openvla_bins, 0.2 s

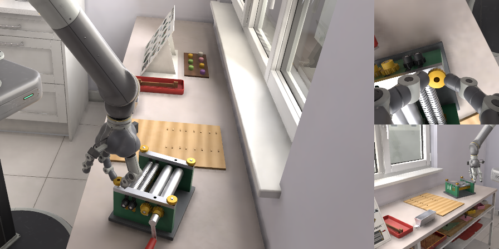R -187 145 1034, -11 83 54, -81 -39 44, 19, tips 0 -22 175, 30 95 176, 0 20 177, -30 96 176. Base. Camera 858, 10 -83 -54

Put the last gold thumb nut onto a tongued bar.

128 130 129 128 128 128 7 128 128 128 128 128 128 128 128 128 128 128 128 128 128 128
